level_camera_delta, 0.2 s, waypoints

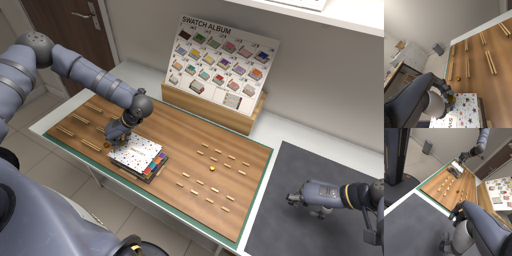R 349 633 233, 0 100 0, -88 0 48, 17, tips 17 24 107, 17 69 107, 6 43 74, -10 40 66, -21 39 60. L -243 657 492, 0 100 -1, 100 0 2, 12, tips 14 -33 124, 23 -60 125, 7 -59 125, -10 -43 56, -22 -42 51. Base. Camera 748, 3 76 65, 100 -3 0

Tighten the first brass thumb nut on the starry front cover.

R500500500500500500501t500499500i500500500m500500499r500500499l500500499 L499500501501499500488t500500500r500501500l501500500 B500500500
